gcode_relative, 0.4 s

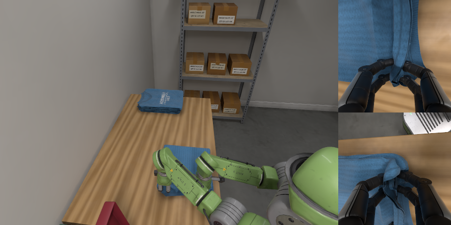R 428 139 18, 14 -10 -99, -78 60 -17, 3, tips 19 -10 144, 18 9 143, -18 9 143, -18 -8 143. L 534 275 18, 14 -10 -99, -78 60 -17, 2, tips 19 11 144, 18 -8 143, -18 -8 144, -18 9 143. Base. Camera 53 537 868, 69 -41 -59, -51 -86 0

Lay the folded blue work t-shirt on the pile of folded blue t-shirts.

T1 G91 G1 X0.4 Y0.0 Z36.4 A0.0 B0.0 C0.0 S0.0
T2 G91 G1 X0.1 Y0.0 Z36.6 A0.0 B0.0 C0.0 S0.2
T2 M100 (middle) 0.0 1.1 -0.6
T2 M100 (ring) 0.0 -1.2 -0.7
